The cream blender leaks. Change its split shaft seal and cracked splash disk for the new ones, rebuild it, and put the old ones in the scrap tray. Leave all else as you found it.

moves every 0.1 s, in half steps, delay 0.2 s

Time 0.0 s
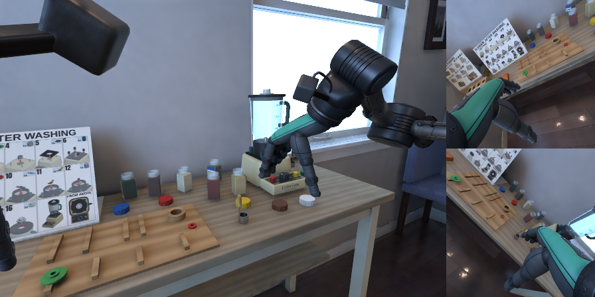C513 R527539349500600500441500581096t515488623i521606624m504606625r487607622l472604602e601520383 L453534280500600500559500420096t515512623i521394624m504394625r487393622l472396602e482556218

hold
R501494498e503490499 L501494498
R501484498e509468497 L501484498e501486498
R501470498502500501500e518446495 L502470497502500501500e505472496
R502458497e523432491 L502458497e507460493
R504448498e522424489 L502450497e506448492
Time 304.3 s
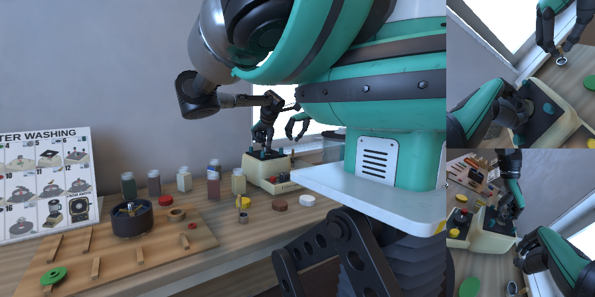C513 R573546486474596502404474506010t515535624i521559625m504560625r488560622l473562609e633452429 L539554466501600499531499405013t515472625i515433625m507455563r490458556l478458551e487499383

L502500501499424502500
L501500498499442502500
hold
L501500498499492502500
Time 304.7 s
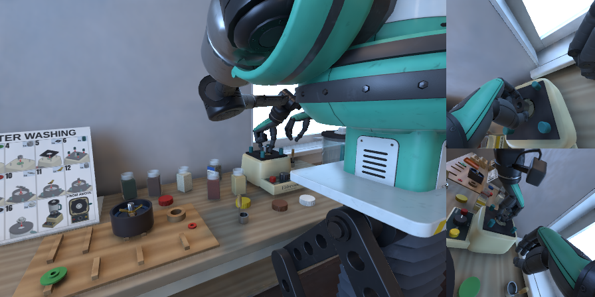C513 R573546486474596502404474506010t515535624i521559625m504560625r488560622l473562609e633452429 L539554466501600500575499434013t515472624i515433625m507455562r490458556l478458551e501500386

hold
hold
L500498500500500500500
hold
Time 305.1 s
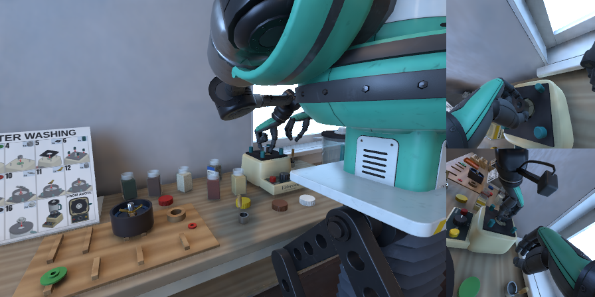C513 R573546486474596502404474506010t515535624i521559625m504560625r488560622l473562609e633452429 L539554466500600500580500440013t515472624i515433625m507455562r490458556l478458551e503500386

L500498500
L501498498e498492503
L501496498e497488505
Le495488504
hold
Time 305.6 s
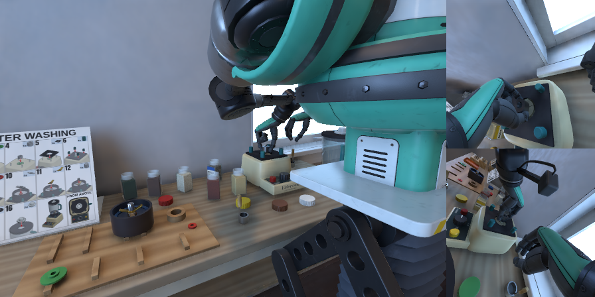C513 R573546486474596502404474506010t515535624i521559625m504560625r488560622l473562609e633453429 L540553466500600500580500440013t515472624i515433625m507455562r490458556l478458551e503498387

L498498499
L498496499e496492502
Le497488505
L500496500
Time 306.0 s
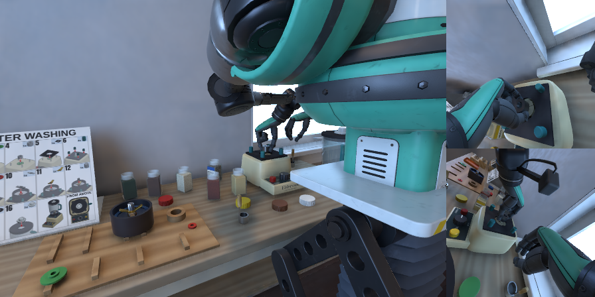C513 R573546486474596502404474506010t515535624i521559625m504560625r488560622l473562609e633453429 L540553466500600500580500440013t515472624i515433625m507455562r490458556l478458551e502497387

hold
Le499492502
hold
hold
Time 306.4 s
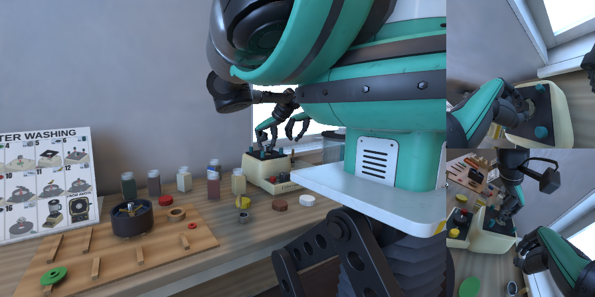C513 R573546486474596502404474506010t515535624i521559625m504560625r488560622l473562609e633453429 L539552466500600500580500440013t515472624i515433625m507455562r490458556l478458551e502496388

hold
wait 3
L500496500t501489497i502510497
L500496500500502500500t501488497i502511497
L500492500500504500500
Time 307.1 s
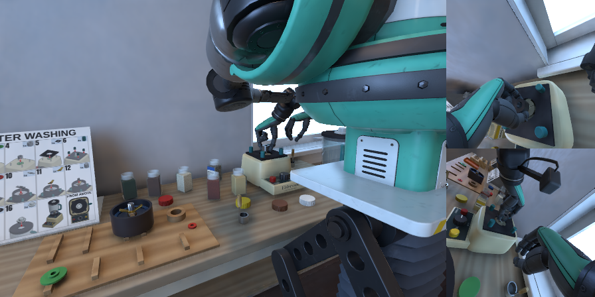C513 R573546486474596502404474506010t515535624i521559625m504560625r488560622l473562609e633452429 L539552466500600500580500440013t515471624i515433625m507455562r490458556l478458551e502495388

L500492500500504500500
L500488500500506500500
L501486498500508500500
L498482499501510498500
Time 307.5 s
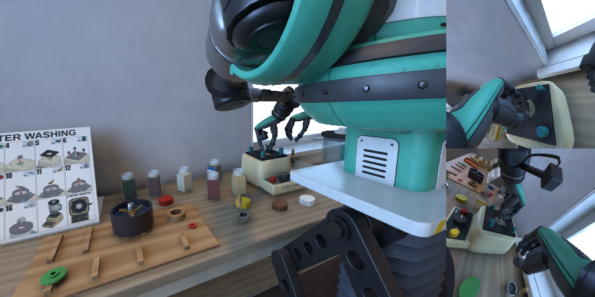C513 R573546486474596502404474506010t515535624i521559625m504560625r488560622l473562609e633452429 L539551466500600499578500437012t515471624i516433625m507455562r490458556l478458551e501495388

L497482498501514498500
L494486498500522500500
L495490497500532500500
L492494497500538500500
